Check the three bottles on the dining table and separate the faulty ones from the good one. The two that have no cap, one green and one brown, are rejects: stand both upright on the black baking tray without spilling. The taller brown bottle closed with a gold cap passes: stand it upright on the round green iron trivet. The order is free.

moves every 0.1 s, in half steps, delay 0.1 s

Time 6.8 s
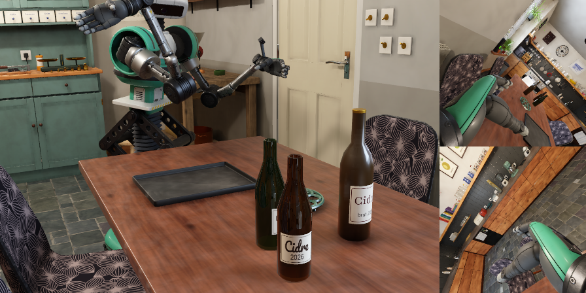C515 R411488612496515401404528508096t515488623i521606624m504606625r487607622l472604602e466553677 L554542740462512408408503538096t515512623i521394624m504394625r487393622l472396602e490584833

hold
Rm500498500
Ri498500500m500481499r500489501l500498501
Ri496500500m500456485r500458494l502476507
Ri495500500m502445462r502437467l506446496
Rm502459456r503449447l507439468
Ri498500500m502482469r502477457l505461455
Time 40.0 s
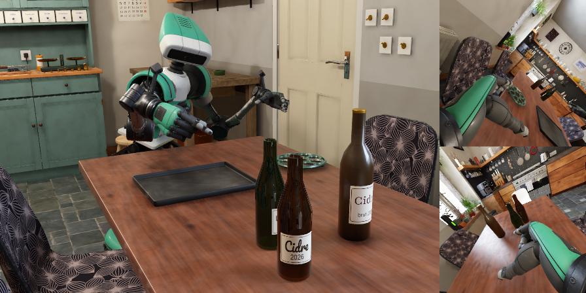C515 R491563552588545516519497402063t515493624i516600626m506543574r490540566l479539559e433582643 L554578740462512408408503538096t515512623i521394624m504394625r487393622l472396602e500626841

R437546521489474521500
R436546522488474523500
R438548523489474526500
R436546522489472526500
R436546522488472523500
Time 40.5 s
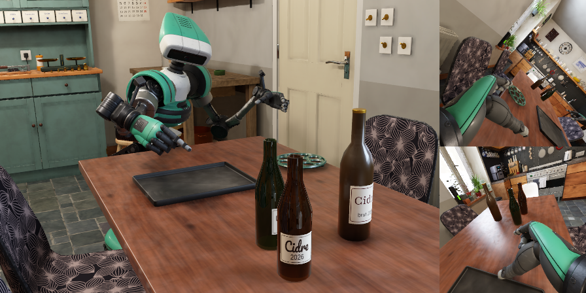C515 R474577558572564528542492410063t515493624i516600626m506543574r490540566l479539559e425582643 L554578740462512408408503538096t515512623i521394624m504394625r487393622l472396602e500626841

R436548522488474523500
R438550523490474524500
R438556528490474524500
R440564533489476521500
R453570534491482516500
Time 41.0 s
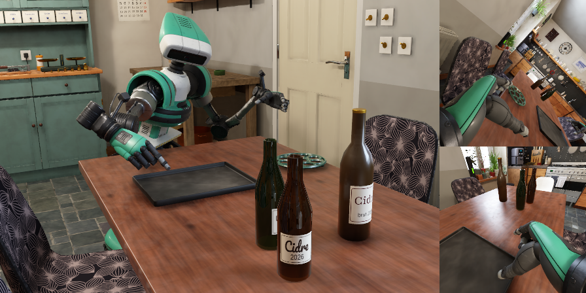C515 R456591564549580533564493423063t515493624i516600626m506543574r490540566l479539559e418581643 L554578740462512408408503538096t515512623i521394624m504394625r487393622l472396602e500626841

R466570533495488511500
R477558529
R487542520501498503500
R495522511
hold
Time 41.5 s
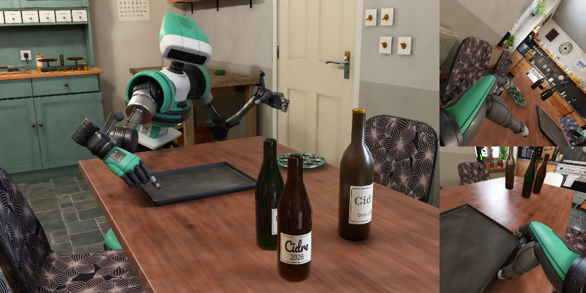C515 R448607570542584534569494428063t515493624i516600626m506543574r490540566l479539559e416594648 L554578740462512408408503538096t515512623i521394624m504394625r487393622l472396602e500626841

hold
hold
R500500500
R500504500
R500508500
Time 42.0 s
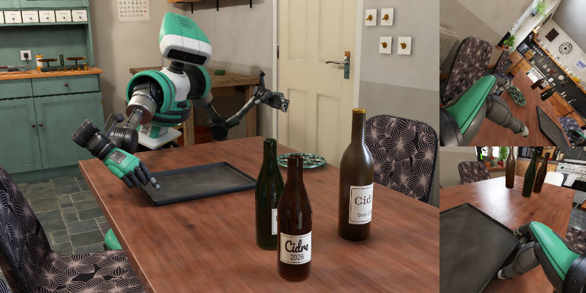C515 R448607571541584534569495428063t515493624i516600626m506543574r490540566l479539559e416594649 L554578740462512408408503538096t515512623i521394624m504394625r487393622l472396602e500626841

R500510500
R499510502
R499510502
R500510500
R500512500
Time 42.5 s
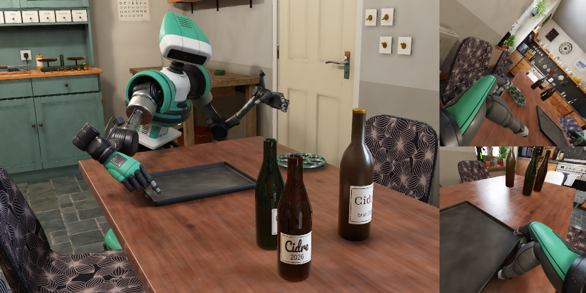C515 R448610571542584534569495428063t515493624i516600626m506543574r490540566l479539559e416596649 L554578740462512408408503538096t515512623i521394624m504394625r487393622l472396602e500626841

R500512500
R500510500
R500510500
R499510502
R499510502
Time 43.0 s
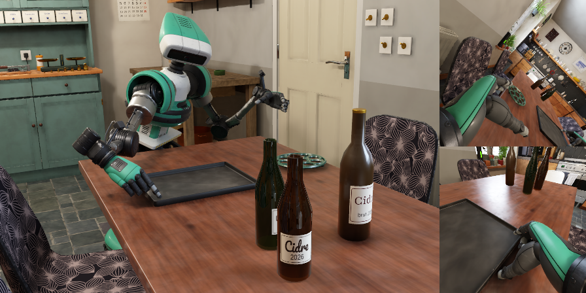C515 R448613571541584534569495428063t515493624i516600626m506543574r490540566l479539559e416597650 L554578740462512408408503538096t515512623i521394624m504394625r487393622l472396602e500626841

R500510500
R498510499
R500510500
R500508500
R500504500
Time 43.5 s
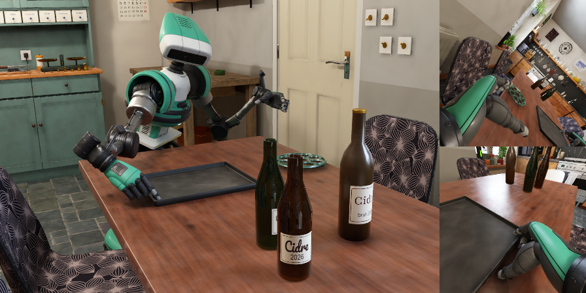C515 R448616571542584534569495428064t516493624i516600626m506543574r490540566l479539559e416598650 L554578740462512408408503538096t515512623i521394624m504394625r487393622l472396602e500626841

Rt499500500
hold
R500500500t498500500
Ri499500500
hold
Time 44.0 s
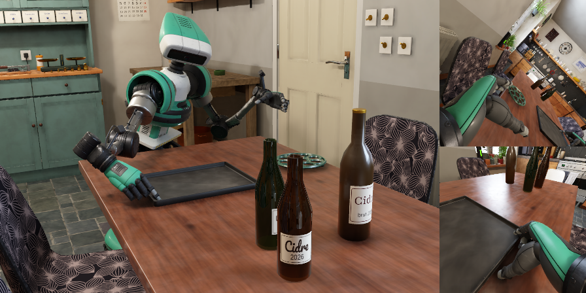C515 R448616570541585534569495428064t516493624i516600626m506543574r490540566l479539559e416597650 L554578740462512408408503538096t515512623i521394624m504394625r487393622l472396602e500626841

hold
Rt498500500
hold
hold
R500500500499504502500
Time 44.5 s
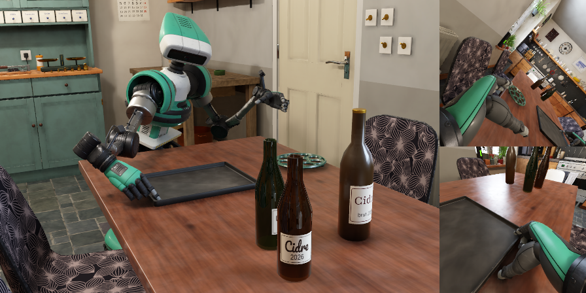C515 R448616571541584534569495428064t516493624i515600625m506543574r490540566l479539559e416597650 L554578740462512408408503538096t515512623i521394624m504394625r487393622l472396602e500626841

R501498498499510502500
R502496490499512502500t498500500i500500499
R504496480499512502500t500501500
R507496473498510506500t501500500
R508498466495506507500
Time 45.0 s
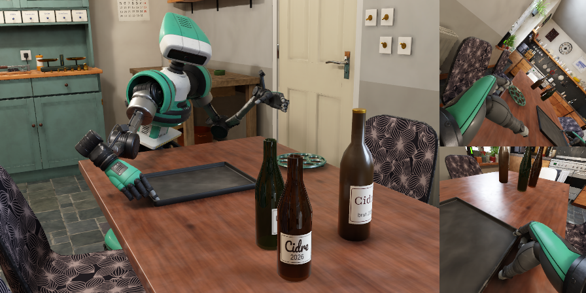C515 R449615568542585530563496422061t514494625i516596627m506543574r490540566l479539559e416599651 L554578740463512408408503538096t515512623i521394624m504394625r487393622l472396602e500626841

R510500463494504508500i499506498
R510500461492506509500i499508497
R510498463492506509500t500502501i499507498
R511498464492506509500t501507502i499501500m500500499r500500499l500500499
R512498466491506511500t502511502i499496501m500500497r500500497l501500497
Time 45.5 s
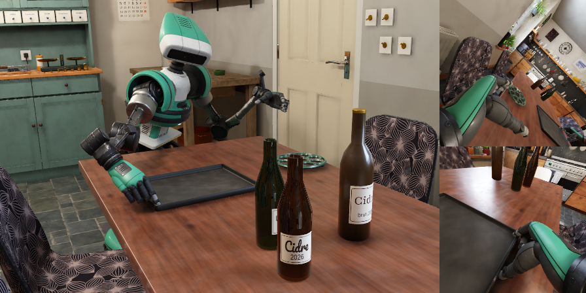C515 R452615559537590524561496420061t513493624i516595627m506543574r490540566l479539559e418591647 L554578740462512408408503538096t515512623i521394624m504394625r487393622l472396602e500626841

R514498467491506511500t502515502i499491501
R515498470491508511500t503515502i500490502m500500497r500500497l501501497
R517500470492508509500i499493501m500500497r500500497l501501498
R518502473492508509500t504503501i499499500m500500497l500500498
R517502477494508508500t504498500i498505499m500500497r500500497l500500498
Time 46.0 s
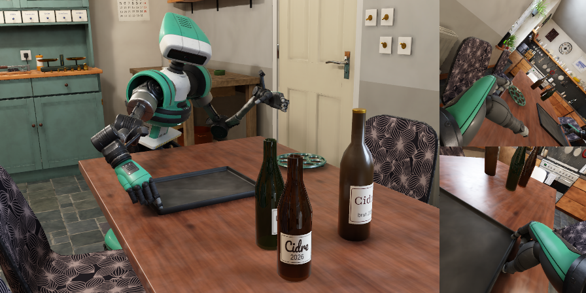C515 R456615550528595514557496418044t511506626i517586629m506544569r490540561l479540555e422584644 L554578740463512408408503538096t515512623i521394624m504394625r487393622l472396602e500626841

R517500481495508507500t504497500m500500497l500500498
R513500486496506505500t504500500i498506499m500500497r500501497l500501498
R508500491497504503500i499505499m500500497l500501498
R502500496499504502500
R501500498t505499500i499505499m500501498r500501499l500501499
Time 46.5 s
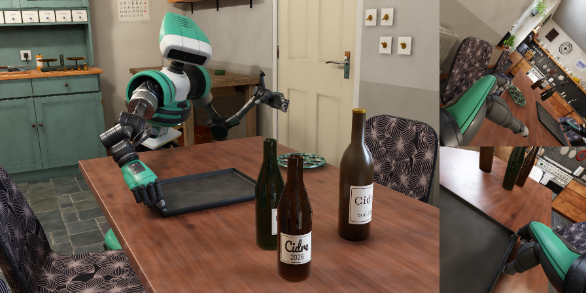C515 R459615546523597509554495416046t510504626i517585629m506544565r490541558l478541552e425581643 L554578740463512408408503538096t515512623i521394624m504394625r487393622l472396602e500626841

Rt505498500i499507499
Rt505497500i498508498r500502499
R498502504501500498500t505496500i498509498m500500501r500501500l501500501
R495502511501498498500t504495500i498509498m500500502r500500502l501499502
R489500521501494498500t505495500i499509498m500499503
